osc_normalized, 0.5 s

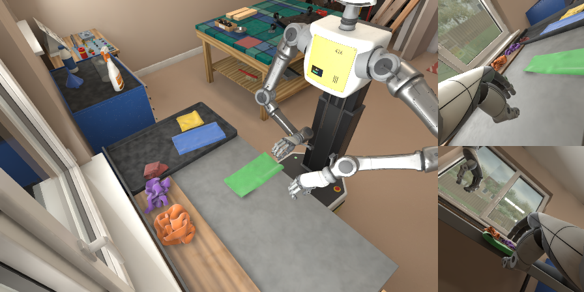R 391 9 7, 86 1 -50, 50 1 86, 45, tips 14 20 134, 24 81 135, 6 82 135, -11 83 131. L 552 275 124, 15 -10 -98, -81 56 -18, 30, tips 15 -28 134, 25 -74 135, 7 -74 135, -11 -74 131. Base. Camera 1138 607 1061, -37 -59 -72, -81 59 -7

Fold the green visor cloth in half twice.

[0.027, -0.002, -0.024, 0.000, 0.000, 0.000, 0.12, 0.000, 0.000, 0.000, 0.000, 0.000, 0.000, 0.000, 0.000, 0.000, 0.000, 0.000, 0.000, 0.000, 0.000, 0.000, 0.000, 0.000, 0.000, 0.41, 0.000, 0.000, 0.000, 0.000, 0.000, 0.000, 0.000, 0.000, 0.000, 0.000, 0.000, 0.000, 0.000, 0.000, 0.000]
